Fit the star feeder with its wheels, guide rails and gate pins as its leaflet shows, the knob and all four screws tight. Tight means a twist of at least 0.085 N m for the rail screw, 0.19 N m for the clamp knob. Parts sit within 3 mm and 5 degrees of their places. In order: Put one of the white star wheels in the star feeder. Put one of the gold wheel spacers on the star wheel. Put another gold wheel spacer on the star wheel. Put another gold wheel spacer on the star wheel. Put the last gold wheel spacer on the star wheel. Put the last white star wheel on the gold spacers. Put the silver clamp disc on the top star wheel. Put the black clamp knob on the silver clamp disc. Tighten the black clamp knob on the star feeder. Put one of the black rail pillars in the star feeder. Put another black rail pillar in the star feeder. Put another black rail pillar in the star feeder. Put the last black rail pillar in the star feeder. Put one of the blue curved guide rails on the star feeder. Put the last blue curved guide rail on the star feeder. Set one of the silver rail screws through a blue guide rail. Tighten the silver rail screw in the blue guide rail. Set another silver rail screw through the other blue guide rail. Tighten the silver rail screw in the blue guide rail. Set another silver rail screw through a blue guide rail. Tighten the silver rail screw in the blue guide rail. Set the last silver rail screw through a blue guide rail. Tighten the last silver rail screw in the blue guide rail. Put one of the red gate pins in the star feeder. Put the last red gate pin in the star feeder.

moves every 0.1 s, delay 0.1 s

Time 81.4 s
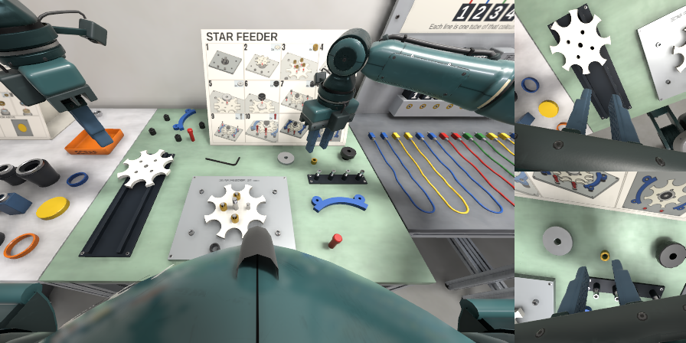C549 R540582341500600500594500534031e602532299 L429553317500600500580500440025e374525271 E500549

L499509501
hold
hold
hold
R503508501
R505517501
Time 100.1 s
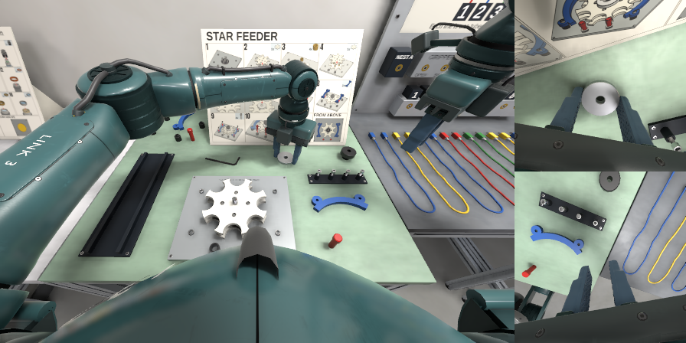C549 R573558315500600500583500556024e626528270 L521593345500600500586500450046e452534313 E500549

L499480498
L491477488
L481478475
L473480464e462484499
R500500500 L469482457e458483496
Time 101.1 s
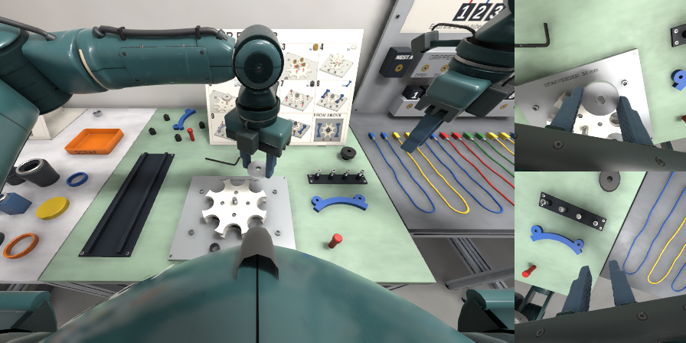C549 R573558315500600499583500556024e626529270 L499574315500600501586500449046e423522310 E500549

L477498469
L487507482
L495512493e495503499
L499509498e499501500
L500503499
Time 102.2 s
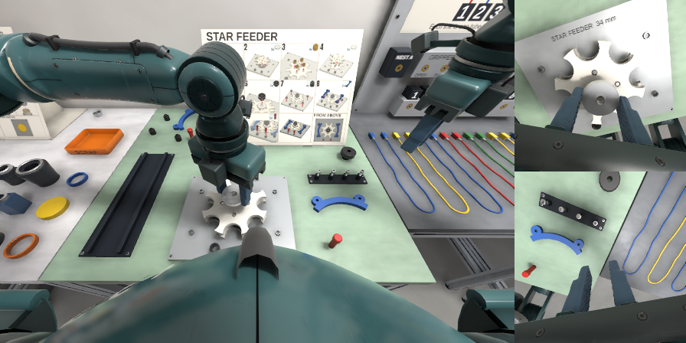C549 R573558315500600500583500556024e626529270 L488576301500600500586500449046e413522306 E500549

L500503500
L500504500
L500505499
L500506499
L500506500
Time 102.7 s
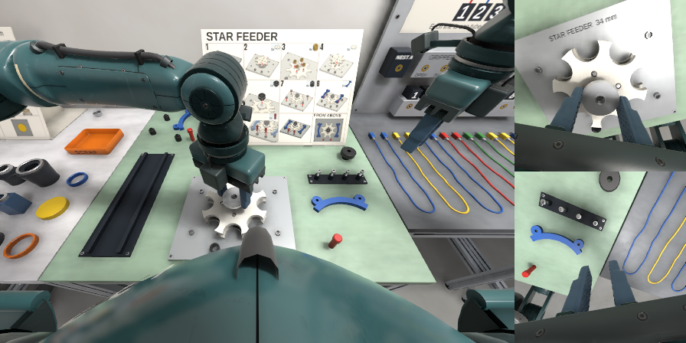C549 R573558315500600500583500556024e626529270 L488578301500600500586500449046e413523307 E500549

L500505501
L500505500
L500505500
L500506500
L500506500
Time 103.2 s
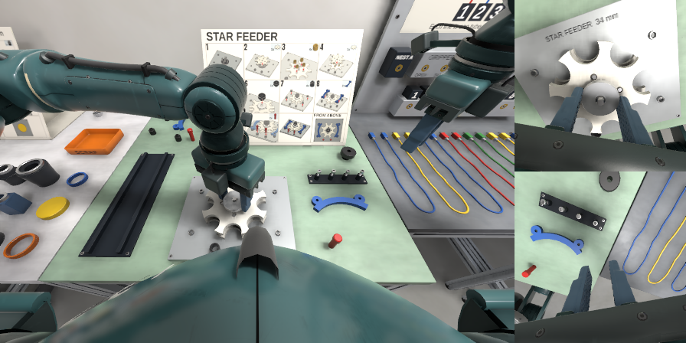C549 R573558315500600500583500556024e626529270 L488582301500600500586500449046e413524307 E500549

L500504500
hold
hold
L500500500
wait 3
R498505509500501500533 L500500500500500500511
R496511520500502500500
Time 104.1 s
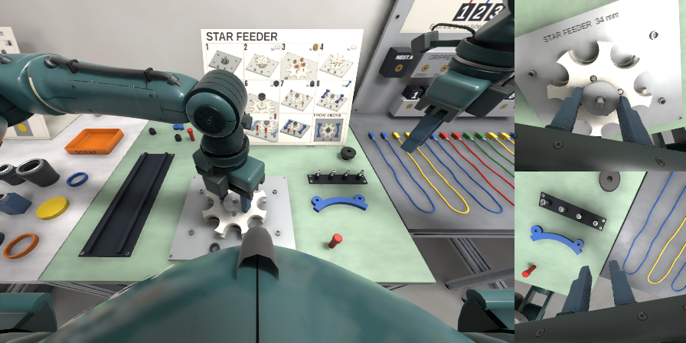C549 R573558316500600500583500556024e626529270 L488583301500600500586500449046e413525307 E500549

R493518530500503501500
R492522538501503501500
R490526545501503500500
R489529548500503500500
R491529541501503500500e481506525
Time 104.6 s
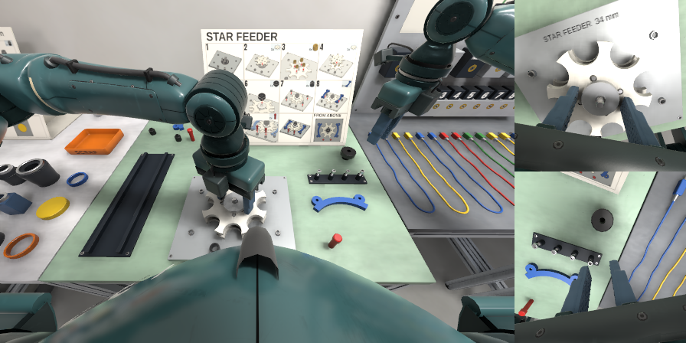C549 R569570336500600499586500551030e620531281 L488583301500600500586500449057e413525307 E500549

R494527530501503500500e486506517
R496523517e493506508
R498519507 L500499500
R500510502 L500490500
L498481501
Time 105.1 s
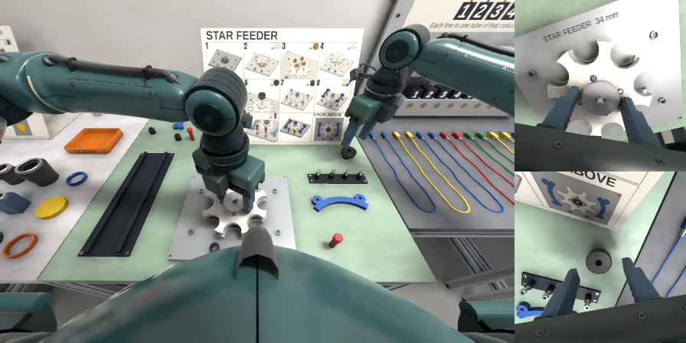C549 R567582347500600499588500548057e613534289 L488581301500600500586500449057e413525307 E500549

L487477503
L474475506
L461476510500501500500
L452479512500502500500
L448480513499502500500e455500467
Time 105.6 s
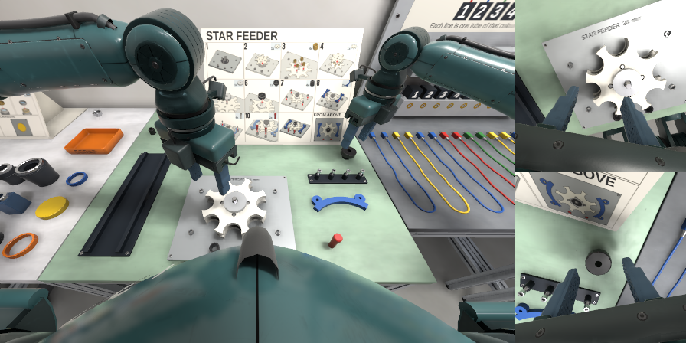C549 R567583347500600500588500548057e613535289 L475569305500600500586500448057e402521301 E500549

L447480513499502500500
L447479514500502501500
L447480514500502501500
L448480514500502501500
L450481513
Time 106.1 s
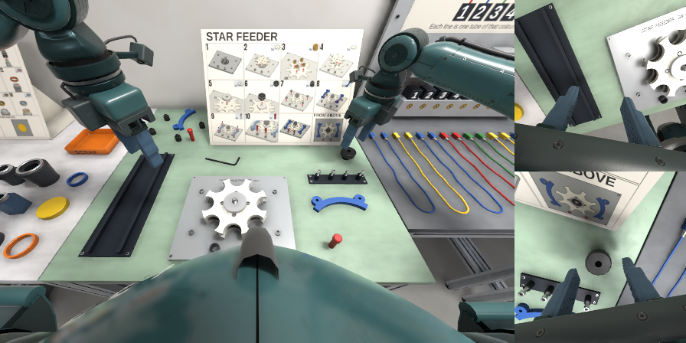C549 R567583347500600500588500548057e613535289 L445558312501600500584499445057e381523282 E500549

L456488511500501501500
L464496509500501501500
L480506506
L493512503
L499509501
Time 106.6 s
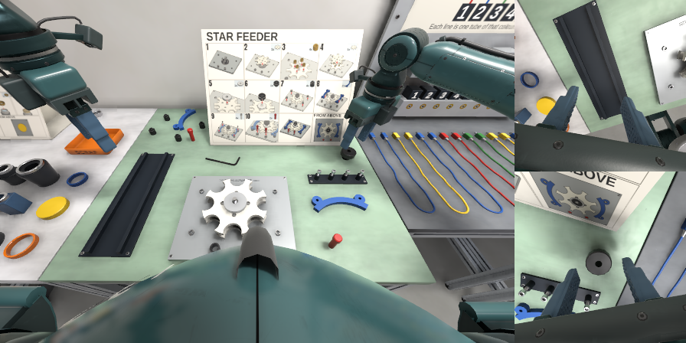C549 R567583347500600500588500548057e613535289 L427555317500600499583500444057e374527271 E500549

L500503500
hold
hold
R499507498
R499514497
R500518497
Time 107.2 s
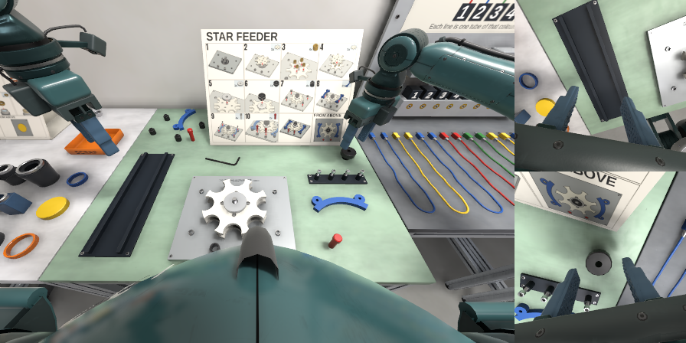C549 R567584346500600500588500548057e614535289 L427557317500600500583500444057e373528271 E500549

R500518498
R500516499
R499512500
R500506500
R500502500
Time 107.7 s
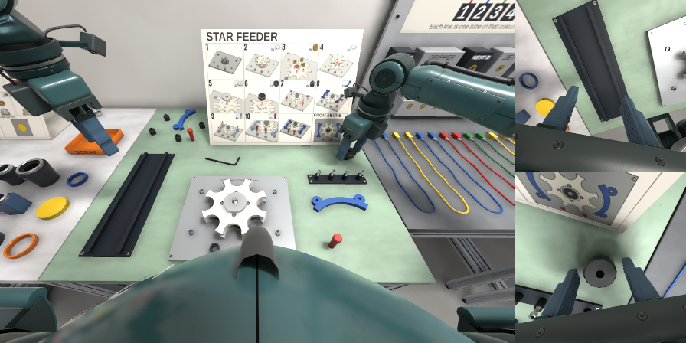C549 R567593345500600500588500548057e614539289 L427557317500600500583500444057e373528271 E500549

hold
R500500500501500501472
hold
R500500500500500500500
hold
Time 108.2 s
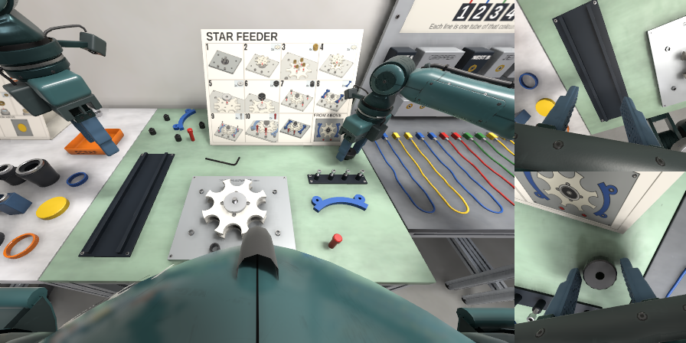C549 R567593345499600501588500548048e615539288 L427557317500600500583500444057e373528271 E500549

hold
hold
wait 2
R500490500
R499480499
R492472495500497500500
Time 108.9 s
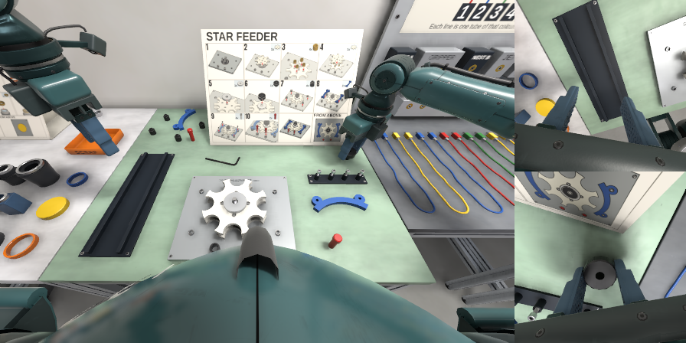C549 R567592345500600500588500548038e614539288 L427557317500600499583500444057e373528271 E500549

R483471490500492500500
R469478482500485499500
R456488474499480499500
R450491471500478500500e484493515
R450492471500477500500e480492517
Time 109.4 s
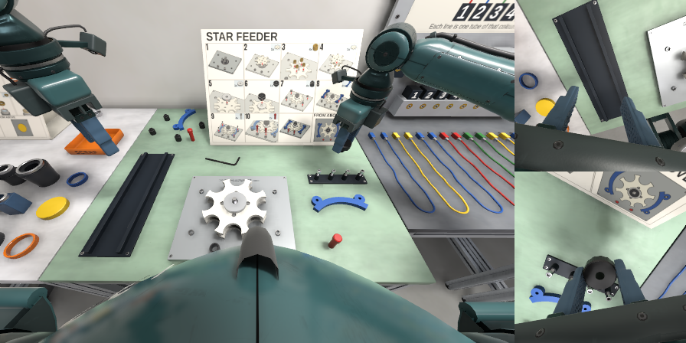C549 R553579338500600500576500565038e611534292 L427557317500600500583500444057e373528271 E500549

R451492471499477500500e476493519
R450492471499477500500 Le499498498
R450492471500477500500
R450492471500477500500
R450492471500477500500
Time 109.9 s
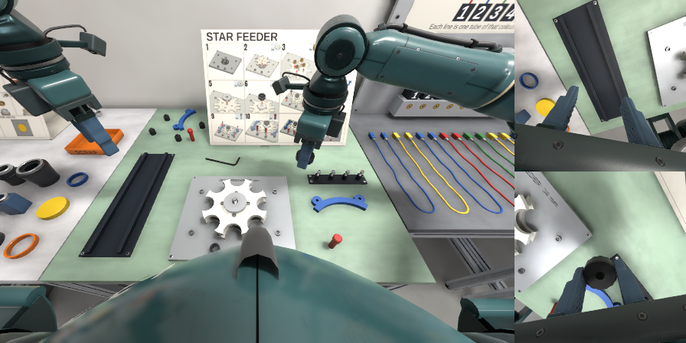C549 R526575323500600500540500592038e596530303 L427557317500600500583500444057e373527270 E500549

R451492471500477500500
R451492471499478501500
R454493473499479501500
R461498477500482500500
R469505482500485500500
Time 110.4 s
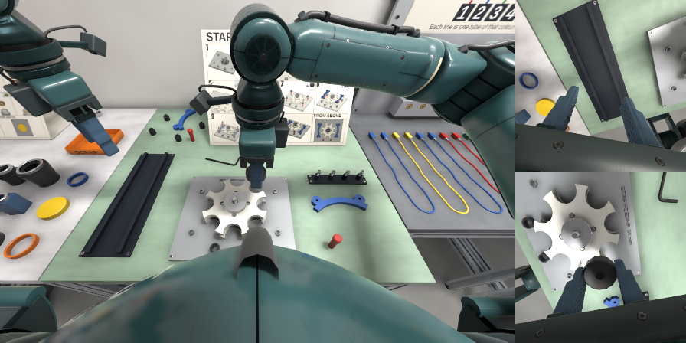C549 R498571307500600500498500600038e572527312 L427557317499600500583500444057e373527270 E500549

R482511490
R494514497500498501500e496505501
R499509500e501501500
hold
hold
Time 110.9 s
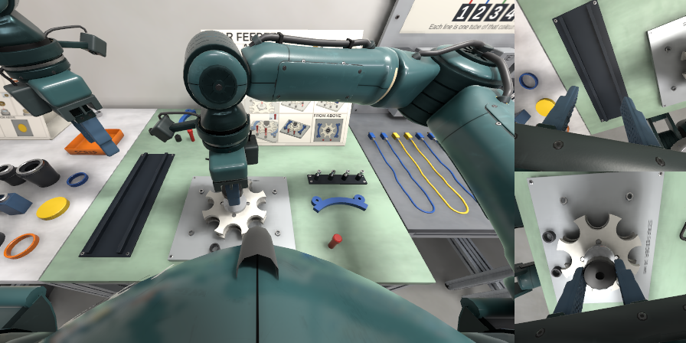C549 R489575302500600500484500599038e562528313 L427557317500600500583500444057e373527270 E500549

R500500500
R501502499
R502503499
R501504500
R500504500
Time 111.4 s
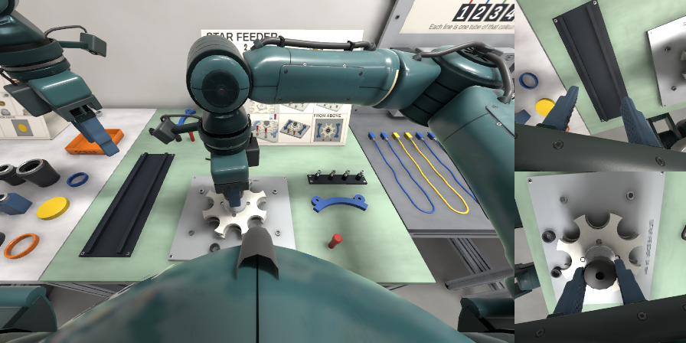C549 R490576302500600500484500599038e563529313 L427557317500600500583500444057e373527270 E500549

R500504500
R500503500
R500503500
R500504500
hold
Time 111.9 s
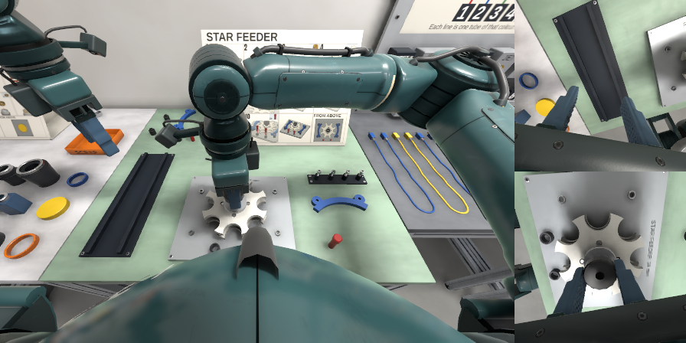C549 R490578302500600500484500599038e563530313 L427557317500600500583500444057e373527270 E500549

hold
R500501500500521500500
R500501500500542500500
R500501500499549500500
R500501500499549500500
